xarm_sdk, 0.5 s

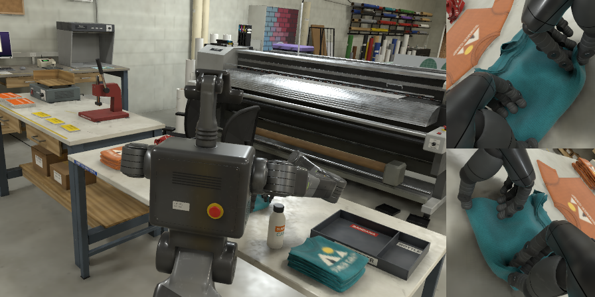R 541 -174 29, -3 6 -100, 1 100 6, 1, tips 16 36 125, 22 53 126, 3 52 125, -13 47 122, -27 49 110. L 455 -102 22, 3 -5 -100, -87 -50 0, 43, tips 15 -18 124, 21 -76 126, 4 -76 125, -13 -77 122, -28 -79 110. Base. Camera -1081 -250 778, 94 17 -31, 20 -98 6
right.set_servo_cartesian([541.2, -173.9, 28.7, 176.8, -1.9, 179.7])
right.set_gripper_position(13)
right.move_thumb(15.7, 36.1, 124.8)
right.move_index(22.1, 52.6, 126.3)
right.move_middle(3.3, 52.4, 125.1)
right.move_ring(-12.8, 47.4, 121.7)
right.move_little(-27.2, 49.2, 109.6)
left.set_servo_cartesian([454.9, -102.3, 22.4, -179.9, -3.1, -60.3])
left.set_gripper_position(384)
left.move_thumb(14.7, -17.6, 124.2)
left.move_index(21.2, -75.8, 125.6)
left.move_middle(4.1, -76.0, 125.2)
left.move_ring(-13.1, -76.8, 121.6)
left.move_little(-28.0, -79.1, 109.6)
base.move(0.0, 0.0, 0.0)

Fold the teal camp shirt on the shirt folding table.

right.set_servo_cartesian([541.4, -174.0, 28.2, 176.9, -1.9, 179.7])
right.set_gripper_position(0)
right.move_thumb(19.7, 72.5, 106.3)
right.move_index(19.0, 30.6, 116.3)
right.move_middle(4.5, 43.1, 120.3)
right.move_ring(-12.5, 47.9, 121.5)
right.move_little(-27.6, 49.6, 109.6)
left.set_servo_cartesian([457.7, -98.4, 18.8, -180.1, -3.0, -60.3])
left.set_gripper_position(229)
left.move_thumb(14.8, -24.7, 124.2)
left.move_index(21.3, -65.1, 125.7)
left.move_middle(4.2, -66.4, 125.1)
left.move_ring(-12.3, -66.7, 121.6)
left.move_little(-27.5, -72.3, 109.6)
base.move(0.0, -0.1, 0.0)
